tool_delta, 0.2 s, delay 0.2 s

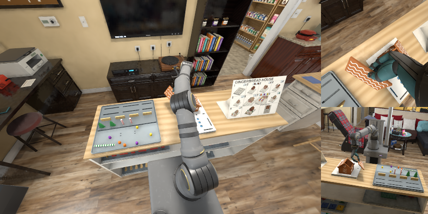R 105 539 621, -64 76 -11, 71 64 31, 1, tips 12 30 104, 20 44 106, 5 45 105. Base. Camera 1554, 0 76 65, 100 0 0

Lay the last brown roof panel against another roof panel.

R446572422514522527499t503514495i498493497m500495498 B500500500
